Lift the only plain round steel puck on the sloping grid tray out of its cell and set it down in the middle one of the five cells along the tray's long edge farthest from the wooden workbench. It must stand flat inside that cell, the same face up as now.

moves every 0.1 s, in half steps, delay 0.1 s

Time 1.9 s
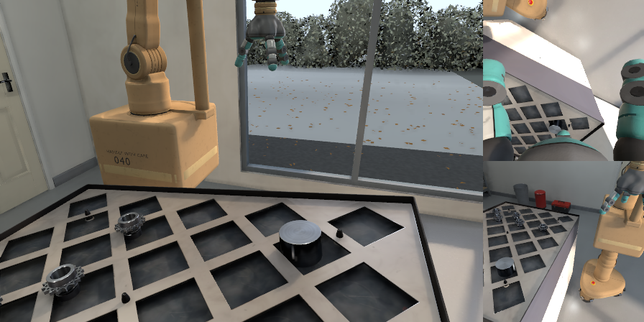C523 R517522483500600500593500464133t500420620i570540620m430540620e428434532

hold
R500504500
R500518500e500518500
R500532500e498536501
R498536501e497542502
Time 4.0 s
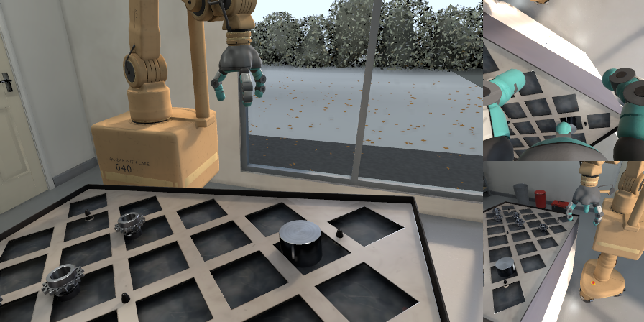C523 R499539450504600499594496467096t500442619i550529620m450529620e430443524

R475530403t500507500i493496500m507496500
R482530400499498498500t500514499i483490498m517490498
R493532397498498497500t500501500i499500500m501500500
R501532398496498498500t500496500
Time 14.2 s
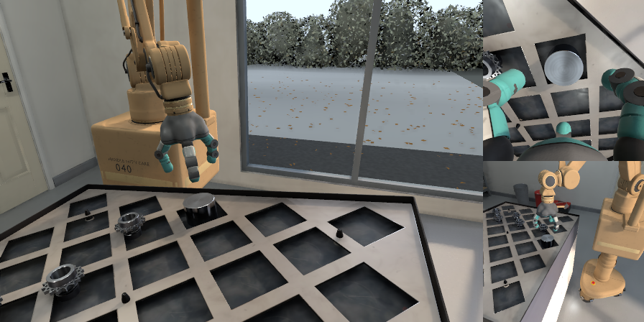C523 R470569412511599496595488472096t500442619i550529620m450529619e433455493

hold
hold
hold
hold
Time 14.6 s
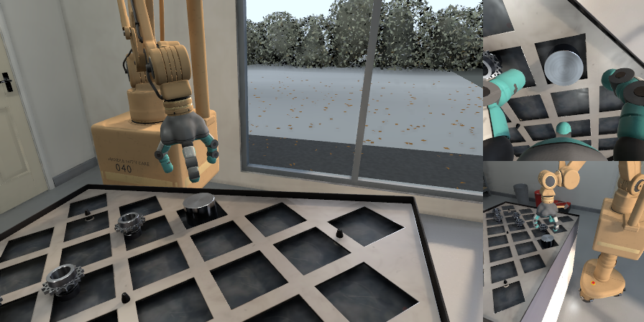C523 R470569412511599496595488472096t500442619i550529620m450529619e433455493

done
